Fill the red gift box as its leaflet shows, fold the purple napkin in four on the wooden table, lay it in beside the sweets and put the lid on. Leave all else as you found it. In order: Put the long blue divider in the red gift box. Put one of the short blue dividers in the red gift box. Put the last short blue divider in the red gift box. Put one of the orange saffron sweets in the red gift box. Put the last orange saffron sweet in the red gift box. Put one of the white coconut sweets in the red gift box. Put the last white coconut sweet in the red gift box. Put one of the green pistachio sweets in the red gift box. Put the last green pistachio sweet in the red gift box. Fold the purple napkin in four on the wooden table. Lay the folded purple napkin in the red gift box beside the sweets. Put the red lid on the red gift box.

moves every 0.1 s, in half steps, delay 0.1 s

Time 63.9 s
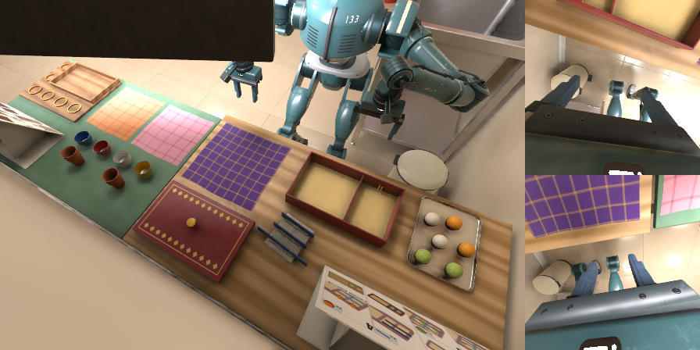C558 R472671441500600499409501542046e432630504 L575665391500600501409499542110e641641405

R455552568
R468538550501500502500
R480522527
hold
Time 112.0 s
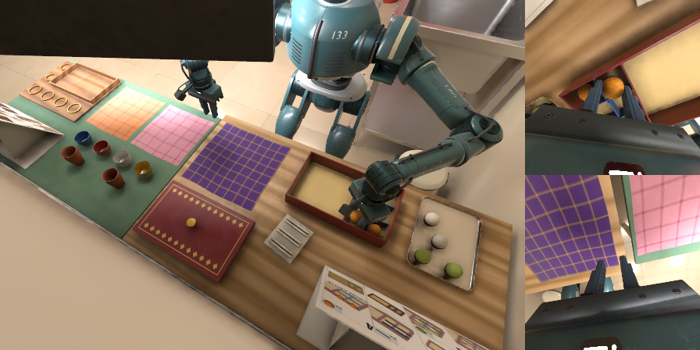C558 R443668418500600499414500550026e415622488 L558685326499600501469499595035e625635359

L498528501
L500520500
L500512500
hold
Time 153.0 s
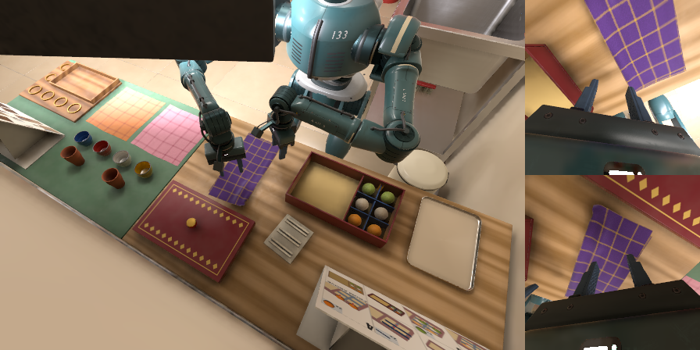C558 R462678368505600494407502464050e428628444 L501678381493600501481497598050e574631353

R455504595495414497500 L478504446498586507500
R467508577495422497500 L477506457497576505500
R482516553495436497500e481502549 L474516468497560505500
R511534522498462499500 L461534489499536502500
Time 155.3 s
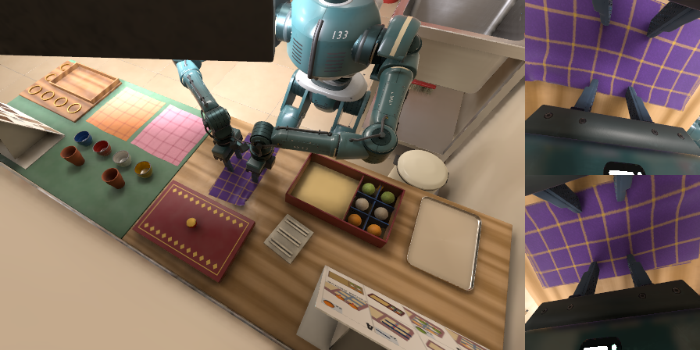C558 R464695382511599495456500410050e424636452 L485696373490599506544499590050e564639358

R498500501 L501508502
R499502498
hold
hold
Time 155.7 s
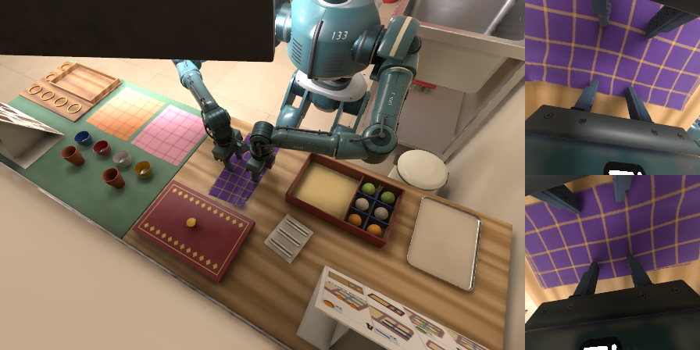C558 R464695382511599495456500410050e424637452 L485696373490599505544500590050e564639358

hold
R501500502500500500491 L501508502500500500490
R501500502500500500483 L501508504500500500490
R501500504 L501506504498498501490
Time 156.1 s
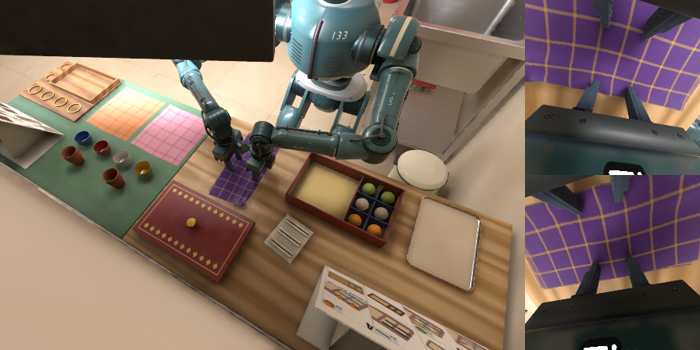C558 R464695382511599495456500410036e424636452 L485696373490599506544499590040e564639358

R501500504500500500489 L502506501498498501490
L502508501501500502490
R501502502500500500490 L502508501501500502490
R501502504 L502508501500500500490
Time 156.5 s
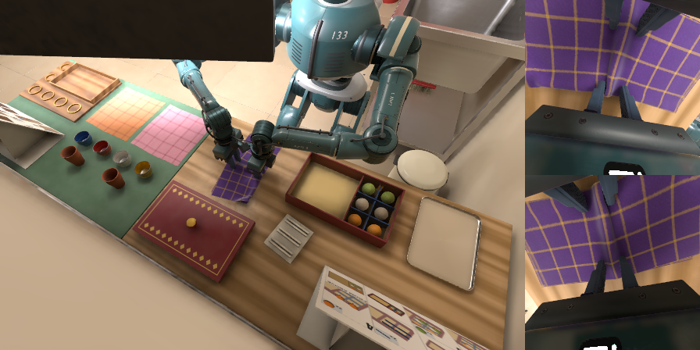C558 R465695383511599495456500410016e424637452 L485696374489599506544500590020e565639357

R501500504500500500492 L501508502499500498490
R501500502 L503508503
R501500502500500500495 L503508503498500501494
L503508503500502500495
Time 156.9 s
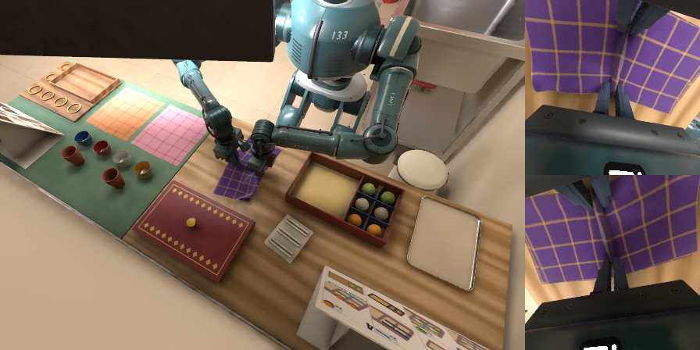C558 R465695383511599494456500410002e424637453 L485696375489599505544500590003e565639357

R501500502 L503506503
R501500502 L502506501500500500500
L502504501
R500498500
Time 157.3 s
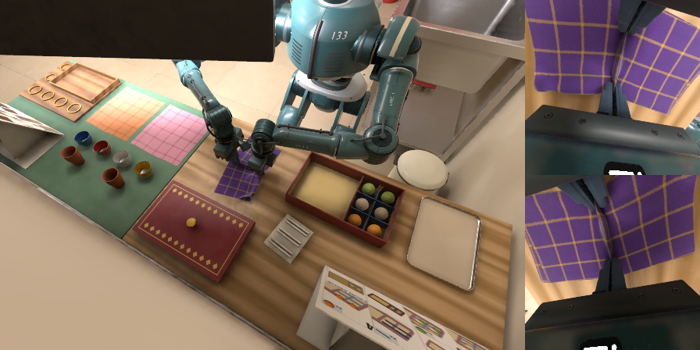C558 R465695384511599494456500410002e423637453 L486696375489599505544501590003e565639357

R500498500
L502502501
hold
hold
L500502500
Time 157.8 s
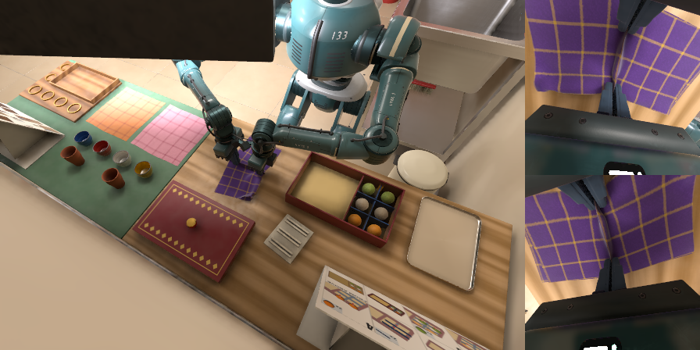C558 R465694384511599494456500410002e423636453 L486696375489599505544500590003e565639357

R500500500500500500515
hold
hold
hold
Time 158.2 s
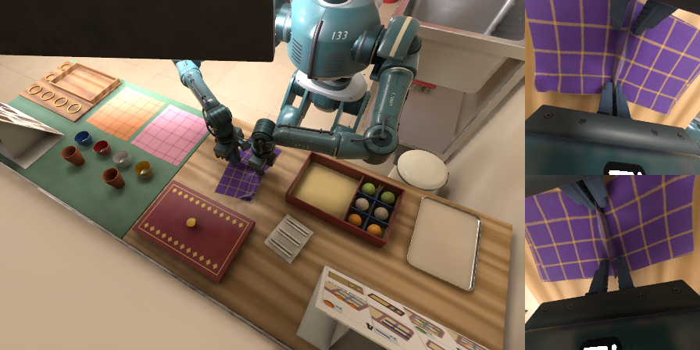C558 R465694384511599494456500410017e423636453 L486696375489599505544500590003e565639357

R500502500500500500517
hold
hold
hold
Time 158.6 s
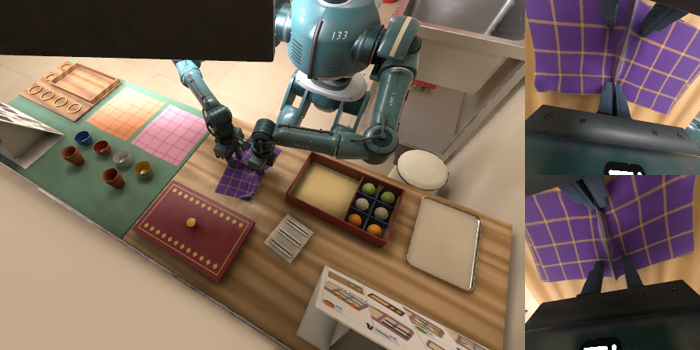C558 R465695384511599494456500410034e423636453 L486696375489599505544500590003e565639357

R500500500500500500516
hold
hold
hold
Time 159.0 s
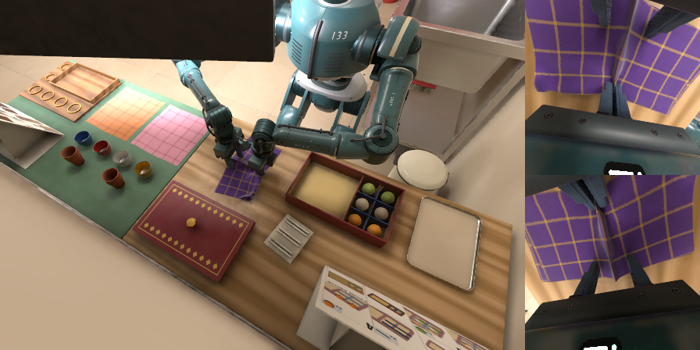C558 R465695384511599494456500410050e423636453 L486696375489599505544500590003e565639357

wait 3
R500496500 L500496500
R502492499 L500490500
R503490497 L500480500
R507492496 L500476500
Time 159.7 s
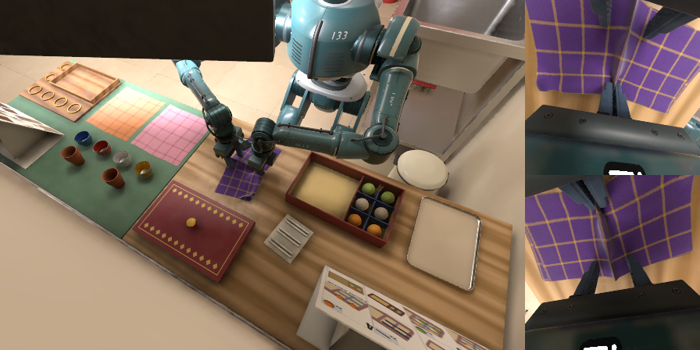C558 R465693384511599494456500410050e423636453 L486694375489599505544500590003e565638357

R507494496 L500476500500500500495
R505498496 L500482500
R503500497 L500490500
hold
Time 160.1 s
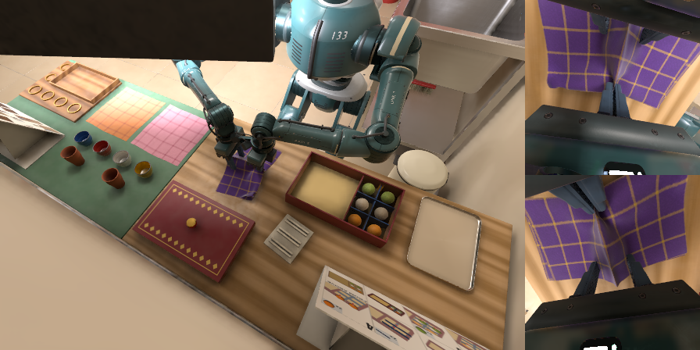C558 R466692383511599494456500410050e424636452 L486690375489599505544500590002e565637357

hold
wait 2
R501506502500500500490
R501514502
R500512500
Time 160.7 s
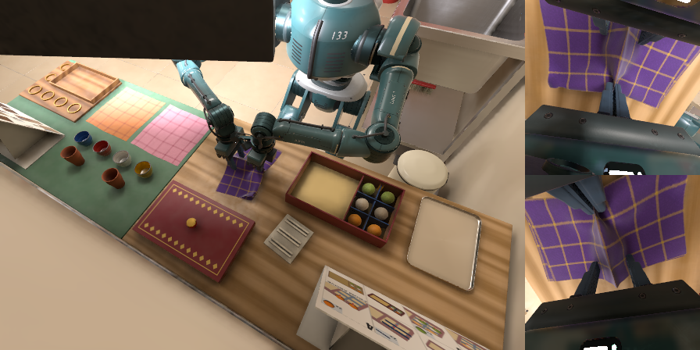C558 R467693383511599494456500410040e424636452 L486690375489599505544500590002e565637357

hold
hold
hold
R500500500500500500490
R501500502500500500490
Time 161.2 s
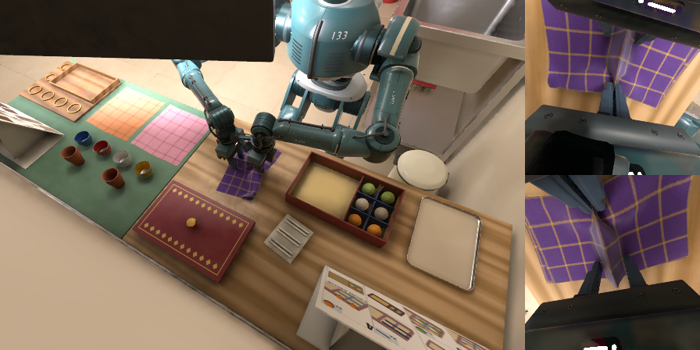C558 R467694383511599494456500410039e424637452 L486690375489599505544500590002e565637357

hold
hold
R500500500500500500492
hold
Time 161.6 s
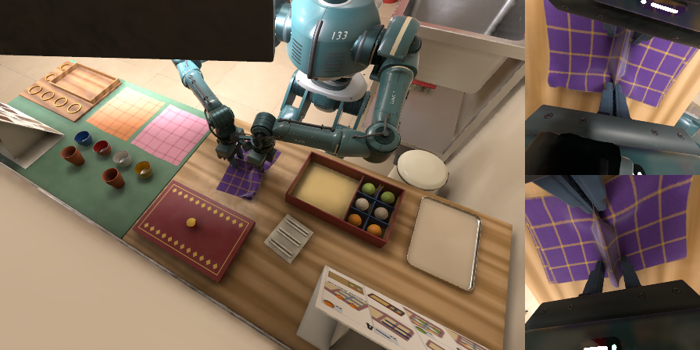C558 R467694383511599494456500410029e424637452 L486690375489599505544500590002e565637357

hold
hold
R500500500500500500492
hold
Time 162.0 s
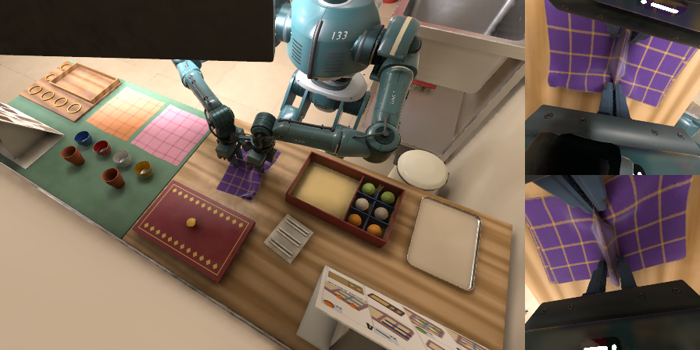C558 R467694383511599494456500410014e424637452 L486690375489599505544500590002e565637357

R501500502
hold
hold
R500500500500500500494
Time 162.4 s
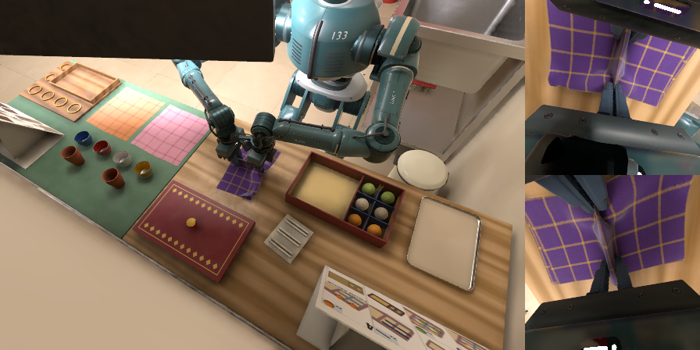C558 R467694383511599494456500410014e424637452 L486690375489599505544500590002e565637357

hold
R500500500500500500503
hold
R500500500500500500495
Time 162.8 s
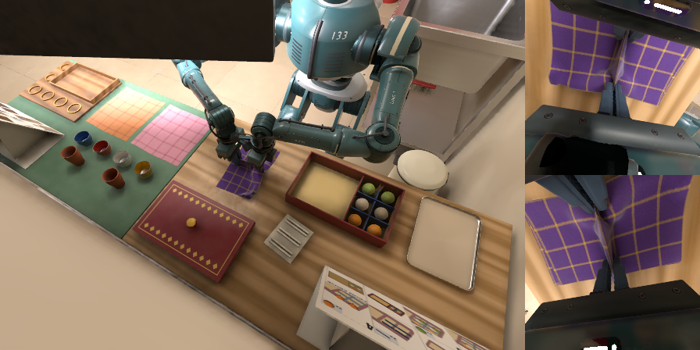C558 R467694383511599494456500410007e424637452 L486690375489599505544500590002e565637357

R501500502
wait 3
R500500500
R500498500
hold
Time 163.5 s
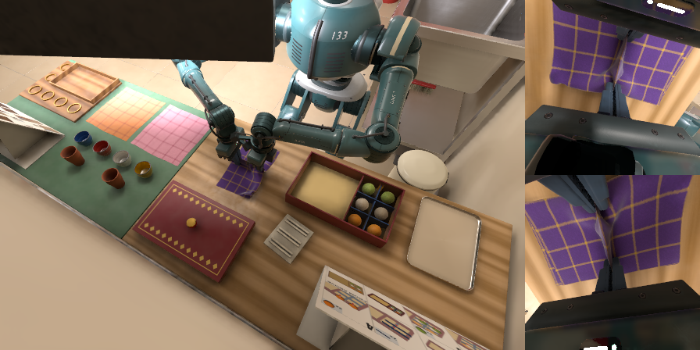C558 R467694384511599494456500410002e424637452 L486690375489599505544500590002e565637357

R500498500
R500498500
hold
hold
hold
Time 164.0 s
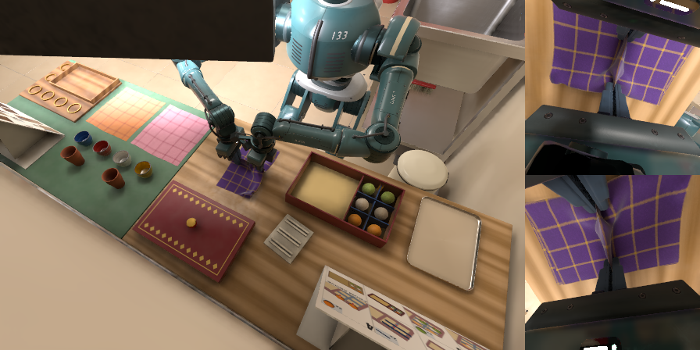C558 R467694384511599494456500410002e424636452 L486690375489599505544500590002e565637357

R505484509 L505500509
R510466520 L510496520
R518446532 L517476530
R523434541 L520452540
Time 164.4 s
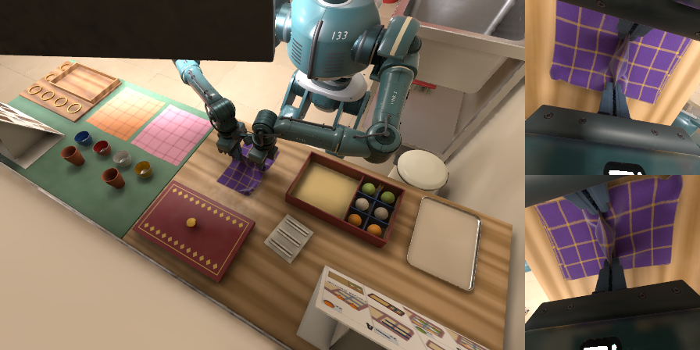C558 R469687388511599494456500410002e422634454 L488688379489599505544500590002e566636356

R524426547 L521434544e504464493
R524426547 L522426546
R524426547 L524422545
R524426547e495462510 L524424545
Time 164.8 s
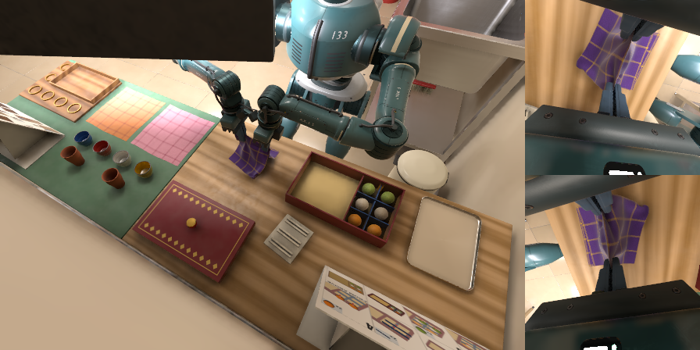C558 R474671398511599494456499410002e420627458 L493673388489599505544501590002e566628355

R521432542e495462510 L521432542
R515446531 L515446531
R499480496 L497480497
R480512462 L480512462
